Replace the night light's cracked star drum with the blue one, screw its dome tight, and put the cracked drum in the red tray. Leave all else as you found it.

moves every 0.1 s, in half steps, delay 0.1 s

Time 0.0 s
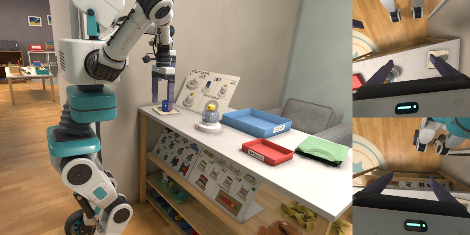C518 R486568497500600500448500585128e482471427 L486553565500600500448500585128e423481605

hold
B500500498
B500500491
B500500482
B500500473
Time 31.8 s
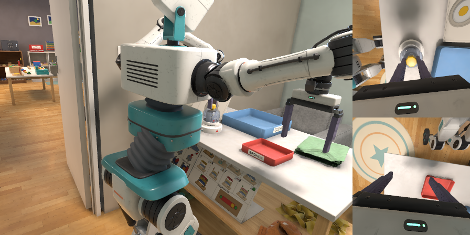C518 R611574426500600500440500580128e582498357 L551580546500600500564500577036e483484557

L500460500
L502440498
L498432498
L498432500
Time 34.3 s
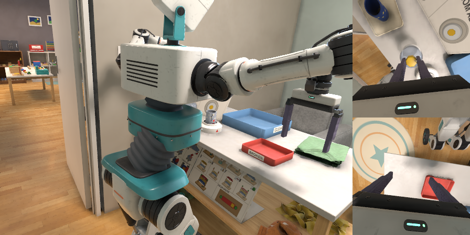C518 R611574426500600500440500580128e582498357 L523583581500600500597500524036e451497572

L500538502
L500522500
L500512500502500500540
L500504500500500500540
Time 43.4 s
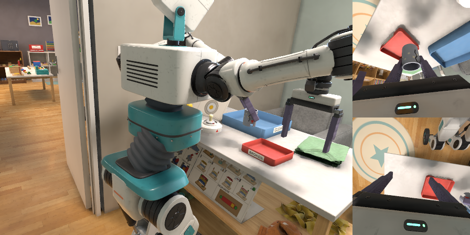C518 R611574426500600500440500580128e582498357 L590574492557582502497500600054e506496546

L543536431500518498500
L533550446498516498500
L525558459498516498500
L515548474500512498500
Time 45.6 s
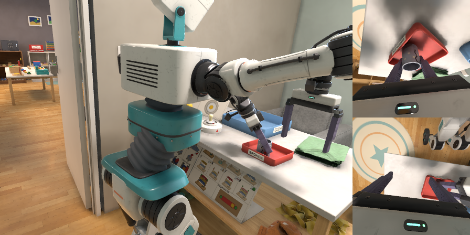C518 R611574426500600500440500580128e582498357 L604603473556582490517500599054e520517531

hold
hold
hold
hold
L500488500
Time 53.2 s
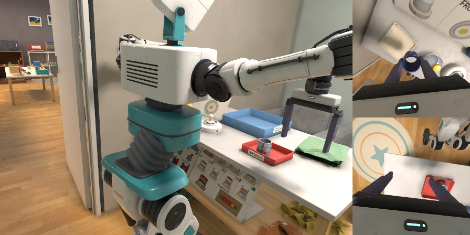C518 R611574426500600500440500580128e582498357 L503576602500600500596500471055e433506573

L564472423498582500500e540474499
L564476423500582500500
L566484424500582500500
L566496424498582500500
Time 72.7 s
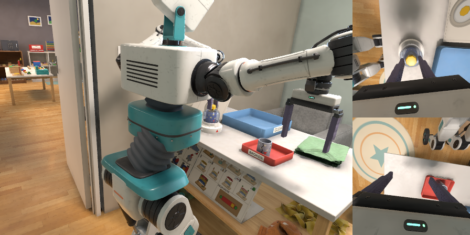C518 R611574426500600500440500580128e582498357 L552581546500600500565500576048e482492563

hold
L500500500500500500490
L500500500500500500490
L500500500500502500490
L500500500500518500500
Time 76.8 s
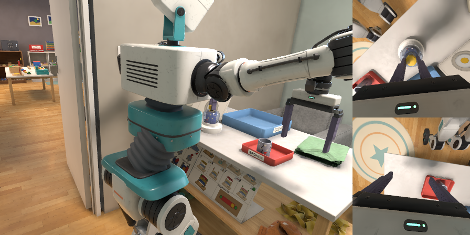C518 R611574426500600500440500580128e582498357 L552581546500600500494500600036e480512570

hold
hold
L500500500500500500500
hold
hold
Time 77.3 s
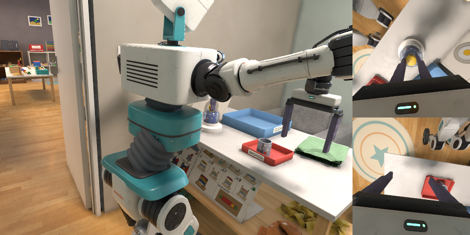C518 R611574426500600500440500580128e582498357 L552581546501600500504500600036e480513570

hold
L500500500500500500520
hold
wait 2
L500500500500500500539
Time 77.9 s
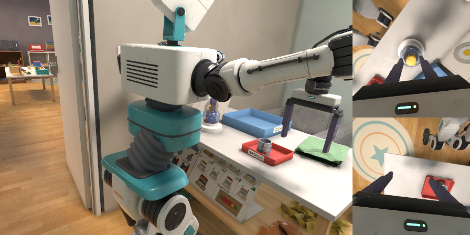C518 R611574426500600500440500580128e582498357 L552581546501600500504500600056e480513570

L500496500
L498486498500502500500
L494470497
L489452495
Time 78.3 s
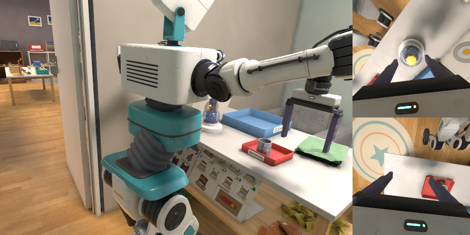C518 R611574426500600500440500580128e582498357 L551579546500600500505500600095e480512570

L475440489
L458438481
L448444477500500502500
L446454477
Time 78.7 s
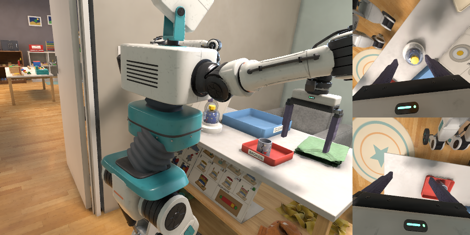C518 R611574426500600500440500580128e582498357 L545566543501600501505499600095e476506570

L456468478
L469480486
L483490494
L494496497
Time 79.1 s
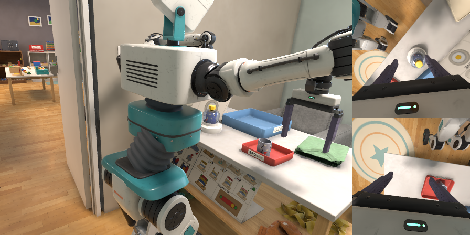C518 R611574426500600500440500580128e582498357 L537560539501600501505499600095e469503571

hold
hold
hold
hold
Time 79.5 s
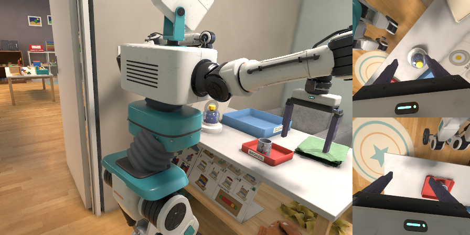C518 R611574426500600500440500580128e582498357 L536559539500600500505500600095e469503571

hold
hold
hold
hold
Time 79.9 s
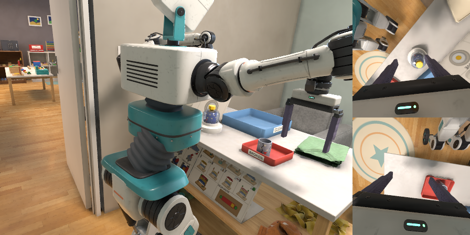C518 R611574426500600500440500580128e582498357 L536560539500600500505500600095e469503571

hold
hold
hold
hold
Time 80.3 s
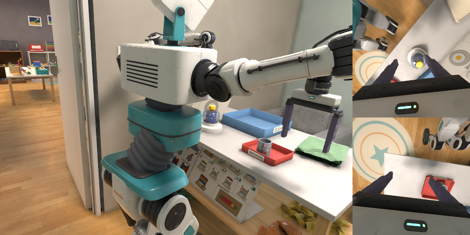C518 R611574426500600500440500580128e582498357 L536560539500600500505500600095e469503571

done
